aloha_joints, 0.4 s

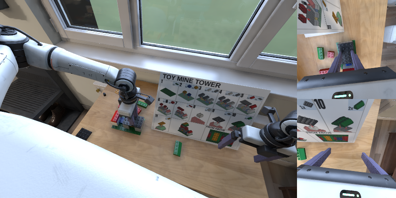R joints 66 60 -86 112 -107 80 -126, 398 -272 68, 0 0 -100, 0 -100 0, 128. L joints 87 49 -112 118 -103 70 -10, 372 202 70, 0 0 -100, -99 -13 0, 37. Torso joints 395. Base. Head 22 52. Camera 137 28 592, 57 23 -79, 38 -93 0
[1.527, 0.847, -1.959, 2.056, -1.804, 1.218, -0.182, 0.29, 1.155, 1.040, -1.494, 1.962, -1.874, 1.390, -2.200, 1.00, 0.395, 0.000, 0.000, 0.000, 0.385, 0.909]

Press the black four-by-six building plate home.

[1.492, 0.834, -1.975, 2.023, -1.834, 1.185, -0.186, 0.29, 1.158, 1.034, -1.493, 1.954, -1.869, 1.394, -2.204, 1.00, 0.393, 0.000, 0.000, 0.000, 0.384, 0.909]
